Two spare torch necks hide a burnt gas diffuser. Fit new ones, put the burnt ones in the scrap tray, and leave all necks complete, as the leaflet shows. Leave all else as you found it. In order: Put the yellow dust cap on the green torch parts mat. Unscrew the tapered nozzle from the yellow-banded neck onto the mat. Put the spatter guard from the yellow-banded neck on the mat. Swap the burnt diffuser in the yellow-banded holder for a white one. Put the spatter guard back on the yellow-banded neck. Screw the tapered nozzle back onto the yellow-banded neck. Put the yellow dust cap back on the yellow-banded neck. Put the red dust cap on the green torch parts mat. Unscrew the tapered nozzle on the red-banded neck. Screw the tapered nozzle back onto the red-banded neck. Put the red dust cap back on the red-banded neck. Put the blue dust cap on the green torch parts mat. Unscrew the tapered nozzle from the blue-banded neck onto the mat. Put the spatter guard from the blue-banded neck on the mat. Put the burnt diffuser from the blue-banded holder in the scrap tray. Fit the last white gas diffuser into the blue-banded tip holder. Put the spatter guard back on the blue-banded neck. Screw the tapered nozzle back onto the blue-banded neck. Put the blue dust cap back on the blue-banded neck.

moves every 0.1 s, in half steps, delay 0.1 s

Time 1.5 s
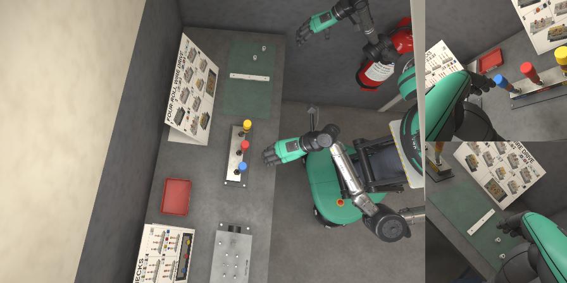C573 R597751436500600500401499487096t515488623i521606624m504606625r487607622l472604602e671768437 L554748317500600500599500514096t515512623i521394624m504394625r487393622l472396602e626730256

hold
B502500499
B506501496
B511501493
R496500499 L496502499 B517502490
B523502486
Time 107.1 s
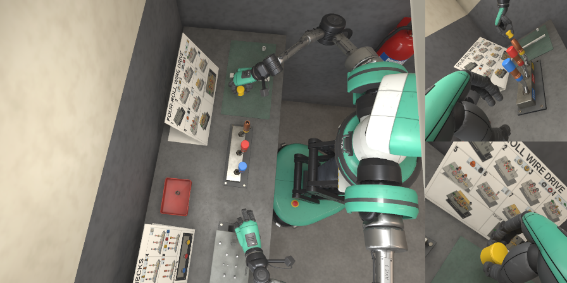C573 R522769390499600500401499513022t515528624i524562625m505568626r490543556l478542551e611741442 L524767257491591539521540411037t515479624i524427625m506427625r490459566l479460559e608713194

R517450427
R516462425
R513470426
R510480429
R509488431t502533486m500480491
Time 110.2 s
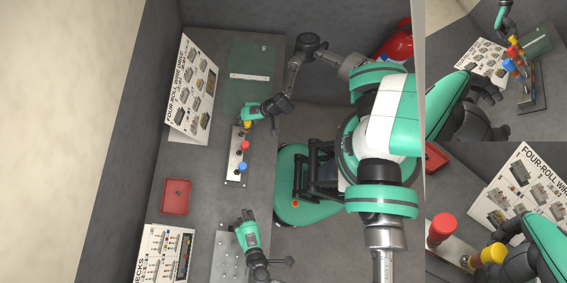C573 R528771353498600501401498514022t515528624i524561625m506568626r490543556l478542551e587746425 L524767257491591539521541411037t515479624i524427625m506427625r490459566l479460559e608713194

R500508500
R500508500
hold
hold
hold
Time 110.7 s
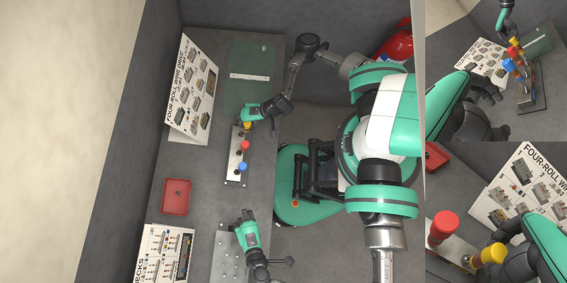C573 R528773353498600501401498514022t514528624i524561625m506568626r490543556l478542551e588747425 L524767257491591539521541411037t515479624i524427625m506427625r490459566l479460559e608713194

R500500500i497487496m499479490
R500502500
R502504501
R501504503
R500504500
R500506500
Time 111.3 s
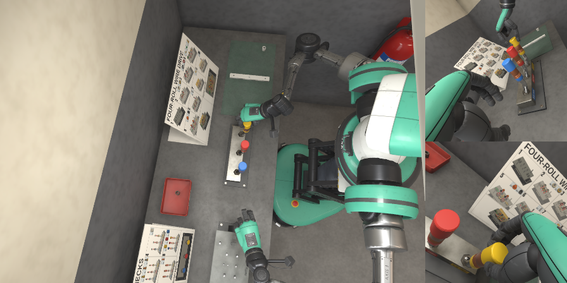C573 R528774353498600501401498514022t514528624i524561625m505568625r490543556l478542551e588747425 L524767257491591539521541411037t515479624i524427625m506427625r490459566l479460559e608713194

R500506500
R502508501
hold
R501510503
hold
hold
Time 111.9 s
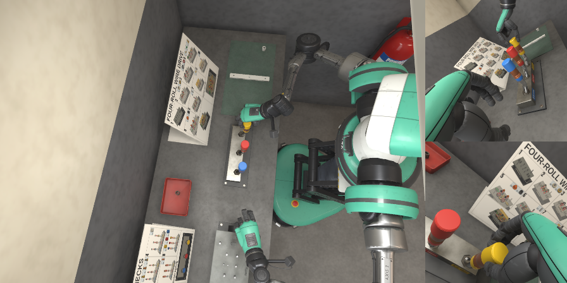C573 R528774353497600500401497514022t514528624i524562625m504568625r490543556l478542551e588748425 L525767257491591539521541411037t515479624i524427625m506427625r490459566l479460559e608713194

R501508503
R501504503
R501502503
R501500503
R501498503
R500496500t502532487i498486494
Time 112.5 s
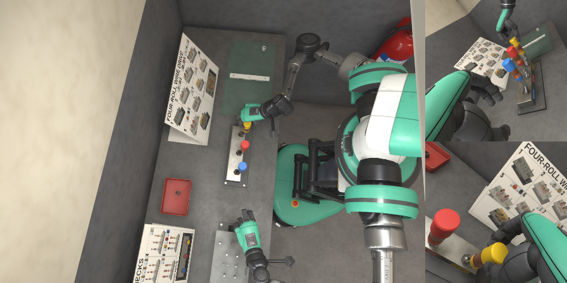C573 R528774353498600501401498514022t515528624i524562625m504568625r490543556l478542551e588747425 L524767257491591539521541411037t515479624i524427625m506427625r490459566l479460559e608713194

hold
hold
hold
R500502500
R500506500
R500508500
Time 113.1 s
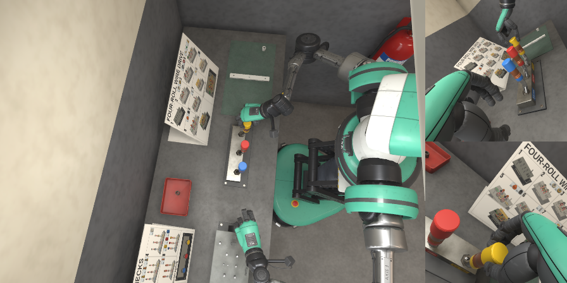C573 R528774353498600501401498514021t515528624i524561625m504568625r490543556l478542551e588748425 L524767257491591539521541411037t515479624i524427625m506427625r490459566l479460559e608713194

R502508501
R502510501
R502512501
hold
hold
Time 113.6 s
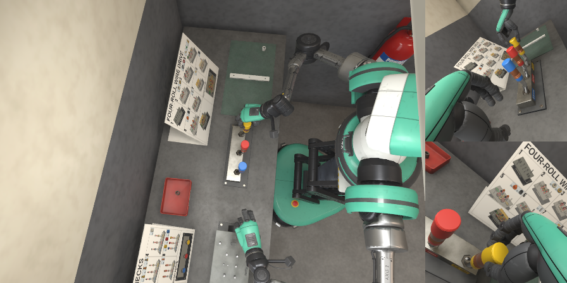C573 R528774353497600501401497514021t514528624i524561625m504568625r490543556l478542551e588748425 L525767257491591539521541411037t515479624i524427625m506427625r490459566l479460559e608713194

R502506501t501525492i497491497m501483493
R502502501t500509498i499497499m501494498
Rt500499500i500501500m499500500
Rt500499500m499501500
Rt500499500i500502500m500501500
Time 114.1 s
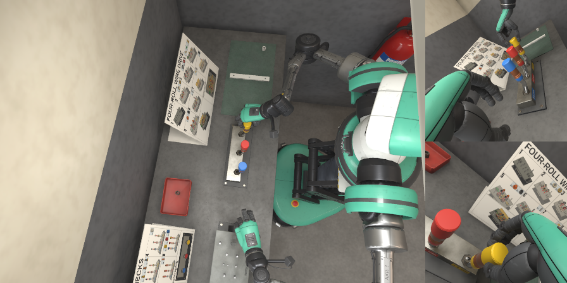C573 R528774353498600501401498514025t514526624i524562625m504569625r490543556l478542551e588748425 L524767257491591539521541411037t515479624i524427625m506427625r490459566l479460559e608713194

Rt500498500i500502500m500502500
Rt500494500i500508500m500505500r500499501l500499501
Rt500489500i500515500m501512500r500499502l500500503
Rt501487500i499518500m502514500r500498506l500499504
Ri499512501m502508500r500499504l501497504
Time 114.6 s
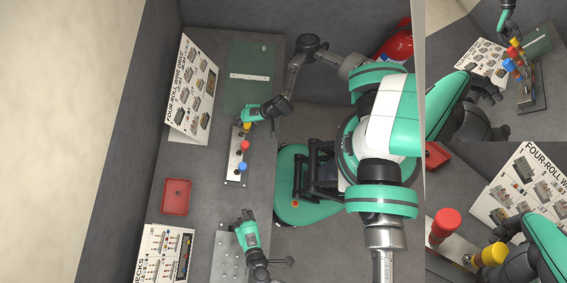C573 R528774353498600501401498514043t514518624i525574625m505578626r490542557l478542553e588748425 L524767257491591539521541411037t515479624i524427625m506427625r490459566l479460559e608713194

Rm501502499r500499507l501498505
Rt500499500i500501500m500499500r500499505l500500503
R500498500m500499500r500499503l500500503
R500490500r500500502
R500480500r500500501
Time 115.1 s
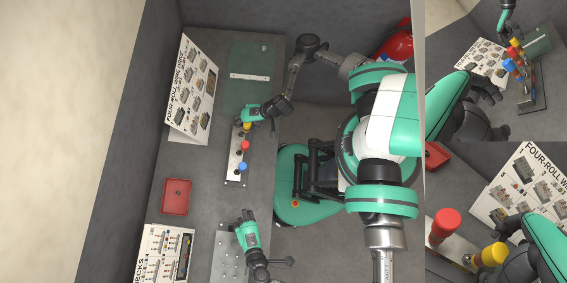C573 R528774353498600501401498514056t515511624i524582625m506583625r490540565l478540558e588748425 L524767257491591539521541411037t515479624i524427625m506427625r490459566l479460559e608713194

R500470500
R499464497
R498462489
R498464478
R493472461e467484468
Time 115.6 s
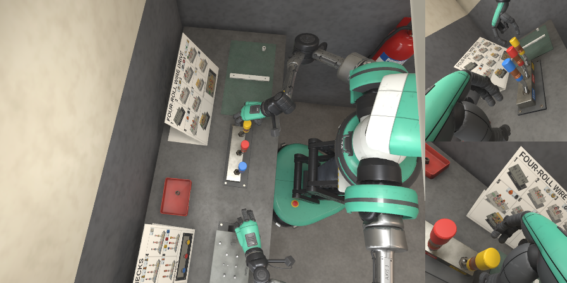C573 R527765351498600501401498514056t515511624i524582625m506583625r490540566l478539559e584745422 L524767257491591539521540411037t515479624i524427625m506427625r490459566l479460559e608713194

R492484448
R489492438
R489500438
R491508445
R494518455
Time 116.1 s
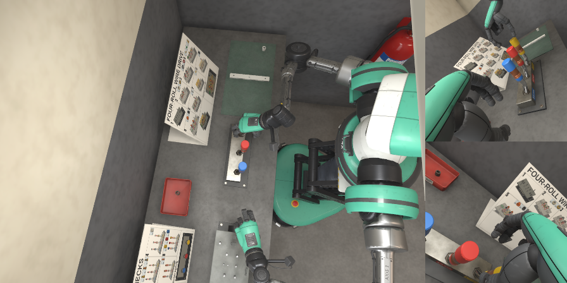C573 R525763337498600501401498514056t515511624i524582625m506583625r490540566l478539559e576743412 L524767257491591539521540411037t515479624i524427625m506427625r490459566l479460559e608713194

R497526469498500499500
R499532480
R499532491
R499526497
R500522500
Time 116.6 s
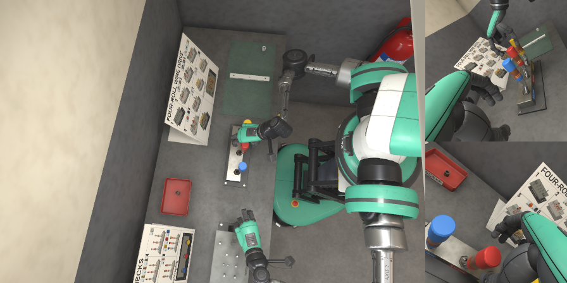C573 R524771331499600500401499514056t515511624i524582625m506583625r490540566l478539559e574747406 L524767257491591539521541411037t515479624i524427625m506427625r490459566l479460559e608713194

R502516501
R502508501
hold
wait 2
Rt500505500i500495500m500495500
hold
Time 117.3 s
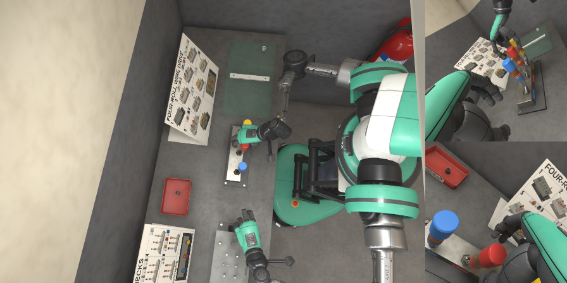C573 R524773331499600500401499514056t515511624i524582625m506582625r490540566l478539559e575748407 L524767257491591539521541411037t515479624i524427625m506427625r490459566l479460559e608713194

Rt500505500i500495500m500495500
Rt500504500i500495500m500495500
Rt500504500i500495500m500495500
Rt500504500i500495500m500495500
Rt500504500i500495500m500495500
